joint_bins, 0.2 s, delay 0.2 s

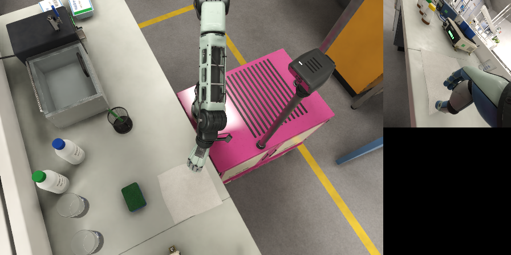R joints -71 -19 -10 138 -33 29 45, 479 241 44, 1 0 -100, 76 65 1, 36, tips 13 15 104, 18 64 105, 3 64 106, -10 64 102, -23 66 92. Camera 631 453 1027, -18 -34 -92, -90 44 1

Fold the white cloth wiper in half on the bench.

128 128 128 128 128 128 128 114 128 128 128 128 128 128 128 128 128 128 128 128 128 128 128
